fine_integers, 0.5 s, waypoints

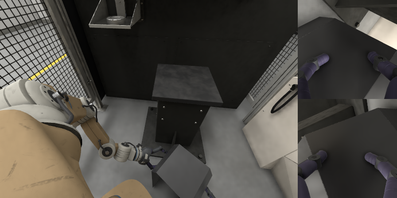R 437 -7 169, 47 85 -25, -49 1 -87, 67, tips 0 -44 146, 0 39 145. L 401 216 170, 70 -46 -55, 68 18 71, 68, tips 0 44 146, 0 -41 146. Head 53 44. Camera 197 66 863, 43 57 -70, 80 -60 0
43677,-660,16936,-16229,8417,-388,6650,0,-4428,14561,0,3882,14545,40103,21639,16953,15534,15130,2519,6814,0,4423,14562,0,-4051,14571,9258,7683

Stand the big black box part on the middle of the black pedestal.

43236,1172,19553,-16247,8285,-101,6610,0,-3828,14661,0,4382,14745,40268,19868,19462,15576,14846,2219,6866,0,4122,14640,0,-4351,14771,9261,7698
